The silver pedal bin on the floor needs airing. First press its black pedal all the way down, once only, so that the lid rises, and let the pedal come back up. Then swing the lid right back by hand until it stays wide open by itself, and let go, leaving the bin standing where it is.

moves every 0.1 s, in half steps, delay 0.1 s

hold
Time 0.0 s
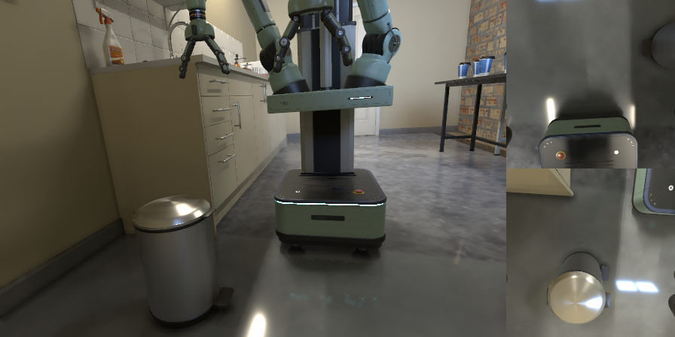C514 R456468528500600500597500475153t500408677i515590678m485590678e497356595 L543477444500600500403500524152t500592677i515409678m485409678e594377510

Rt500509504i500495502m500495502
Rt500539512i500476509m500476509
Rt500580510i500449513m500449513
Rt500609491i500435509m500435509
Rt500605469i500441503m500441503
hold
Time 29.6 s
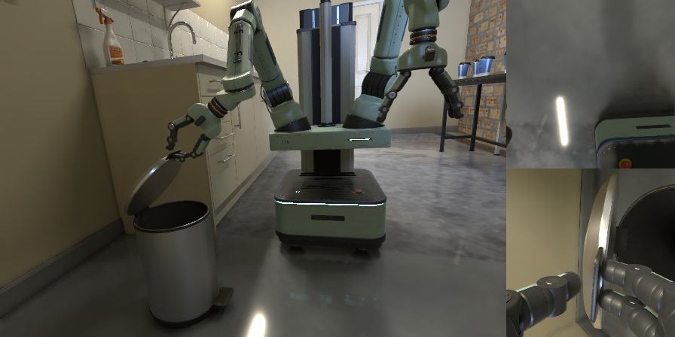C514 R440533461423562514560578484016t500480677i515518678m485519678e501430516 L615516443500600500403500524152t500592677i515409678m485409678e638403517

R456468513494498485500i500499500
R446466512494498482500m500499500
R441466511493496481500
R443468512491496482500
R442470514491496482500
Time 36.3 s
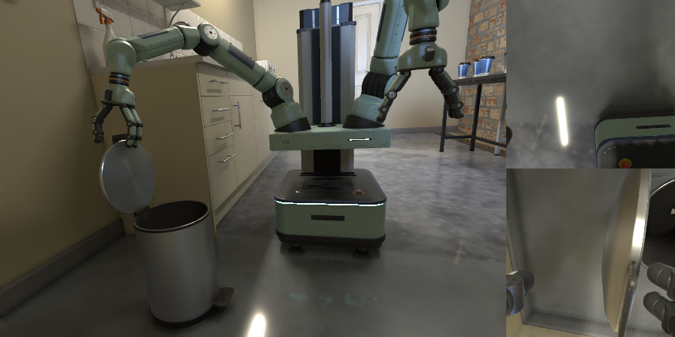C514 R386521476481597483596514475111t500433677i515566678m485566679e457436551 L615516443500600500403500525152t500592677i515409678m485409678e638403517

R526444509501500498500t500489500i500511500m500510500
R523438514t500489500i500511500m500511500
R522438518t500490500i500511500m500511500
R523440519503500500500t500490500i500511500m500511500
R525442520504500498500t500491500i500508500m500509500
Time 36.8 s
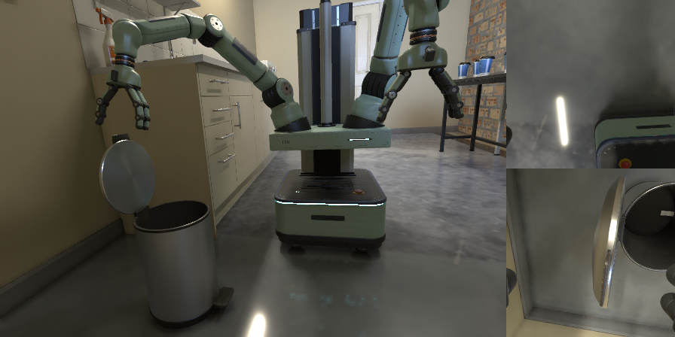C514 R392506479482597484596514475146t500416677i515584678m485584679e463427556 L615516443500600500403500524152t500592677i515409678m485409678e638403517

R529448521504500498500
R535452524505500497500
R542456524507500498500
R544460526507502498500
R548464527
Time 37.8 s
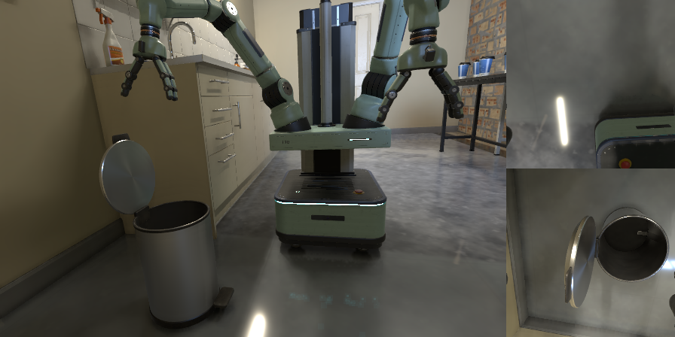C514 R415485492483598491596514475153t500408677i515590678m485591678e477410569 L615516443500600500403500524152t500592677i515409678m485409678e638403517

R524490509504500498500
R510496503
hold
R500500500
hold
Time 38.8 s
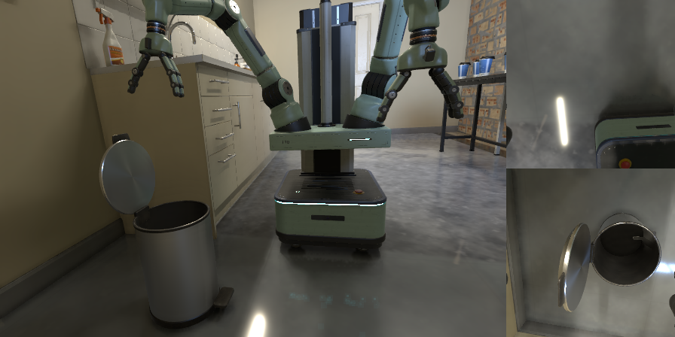C514 R419484494484598493596514475153t500408677i515590678m485591678e480408571 L615516443500600500403500524152t500592677i515409678m485409678e638403517

hold
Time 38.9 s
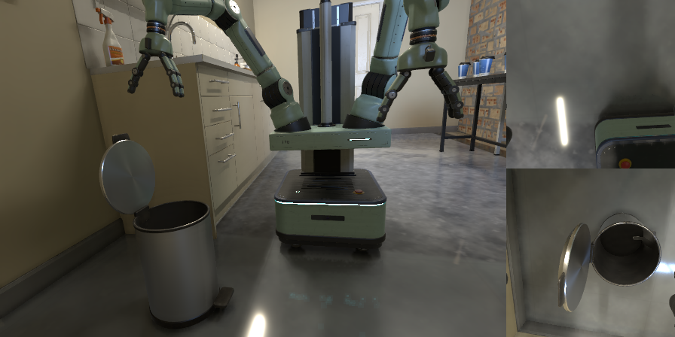C514 R419484494484598493596514475153t500408677i515590678m485591678e480408571 L615516443500600500403500524152t500592677i515409678m485409678e638403517

hold
hold
hold
hold
hold
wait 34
done
